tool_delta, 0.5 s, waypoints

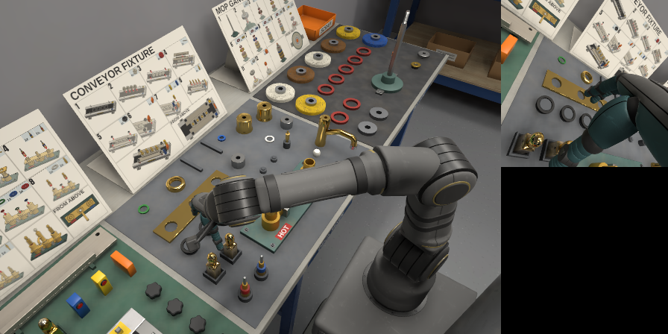R -88 621 433, 0 100 0, -52 0 85, 81, tips 13 -10 103, 18 89 104, 3 90 105. Base. Camera 779, 0 72 69, 100 1 0

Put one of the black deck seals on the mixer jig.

R500500514t500500500i500500500 B500500500
